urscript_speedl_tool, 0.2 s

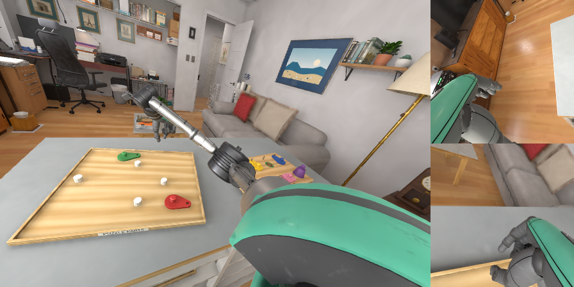R -170 330 569, 0 100 -1, 37 1 93, 12, tips 15 28 124, 16 66 126, 6 43 74, -10 40 66, -21 39 60. L -391 29 -84, 0 100 0, 81 0 -58, 96, tips 15 12 123, 21 -106 124, 4 -106 125, -13 -107 122, -28 -104 102. Base. Head -55 20. Camera 415, 10 47 87, 98 -21 0

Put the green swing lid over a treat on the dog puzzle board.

speedl(in_tool([0.152, -0.199, 0.016, -0.02, 0.04, 0.03]), a=5) # right
rq_move(223) # right
set_thumb([0.000, 0.000, 0.000]) # right
set_index([0.000, 0.000, 0.000]) # right
set_middle([0.000, 0.000, 0.000]) # right
set_ring([0.000, 0.000, 0.000]) # right
set_little([0.000, 0.000, 0.000]) # right
speedl(in_tool([0.000, 0.000, 0.000, 0.00, 0.00, 0.00]), a=5) # left
rq_move(0) # left
set_thumb([0.000, 0.000, 0.000]) # left
set_index([0.000, 0.000, 0.000]) # left
set_middle([0.000, 0.000, 0.000]) # left
set_ring([0.000, 0.000, 0.000]) # left
set_little([0.000, 0.000, 0.000]) # left
set_base([0.000, 0.000, 0.00])
set_head([0.00, 0.00])
